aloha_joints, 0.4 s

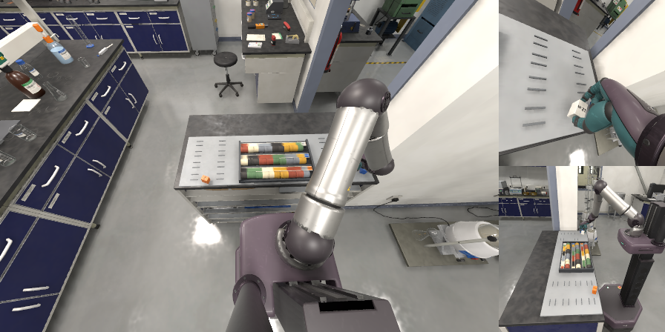R joints 25 55 -38 104 -67 -38 68, 411 -392 65, 0 0 -100, 85 -52 0, 16, tips 15 24 124, 15 68 126, 6 44 67, -10 40 60, -21 39 54. Torso joints 817. Base. Camera 10 149 797, 51 -2 -86, -4 -100 0
[0.436, 0.966, -0.667, 1.824, -1.163, -0.663, 1.192, 0.17, 0.015, 0.024, 0.124, 0.015, 0.068, 0.126, 0.006, 0.044, 0.067, -0.010, 0.040, 0.060, -0.021, 0.039, 0.054, 0.817, 0.000, 0.000, 0.000]

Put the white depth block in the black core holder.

[0.227, 0.810, -0.607, 1.895, -1.128, -0.158, 1.650, 0.01, 0.018, 0.055, 0.114, 0.020, 0.036, 0.113, 0.006, 0.045, 0.063, -0.011, 0.042, 0.057, -0.021, 0.041, 0.052, 0.817, 0.000, 0.000, 0.000]
